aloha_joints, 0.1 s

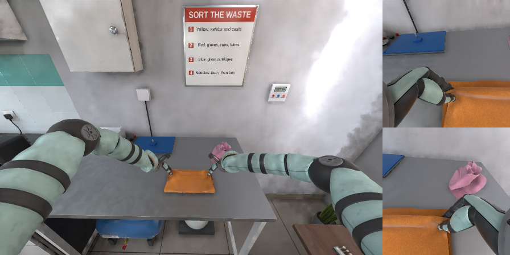R joints 81 40 -98 76 76 -39 121, 596 -85 38, -2 59 -81, 87 -39 -31, 2, tips 9 28 106, 14 42 105, 4 43 105. L joints 104 32 -144 78 50 -4 162, 594 129 37, -1 -59 -81, -86 -41 31, 2, tips 12 -28 105, 20 -42 106, 4 -43 106. Torso joints 331. Base. Head 1 27. Camera 111 2 596, 87 2 -50, 2 -100 0
[1.809, 0.550, -2.514, 1.366, 0.871, -0.078, 2.833, 0.02, 0.012, -0.028, 0.105, 0.020, -0.042, 0.106, 0.004, -0.043, 0.106, 1.415, 0.705, -1.718, 1.335, 1.323, -0.673, 2.110, 0.03, 0.009, 0.028, 0.106, 0.014, 0.042, 0.105, 0.004, 0.043, 0.105, 0.331, 0.000, 0.000, 0.000, 0.025, 0.473]

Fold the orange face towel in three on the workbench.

[1.783, 0.551, -2.471, 1.351, 1.091, -0.162, 2.717, 0.00, 0.015, -0.051, 0.097, 0.016, -0.027, 0.099, 0.004, -0.035, 0.102, 1.408, 0.682, -1.715, 1.318, 1.279, -0.719, 2.256, 0.00, 0.014, 0.051, 0.097, 0.017, 0.029, 0.100, 0.004, 0.036, 0.102, 0.330, 0.000, 0.000, 0.000, 0.027, 0.474]
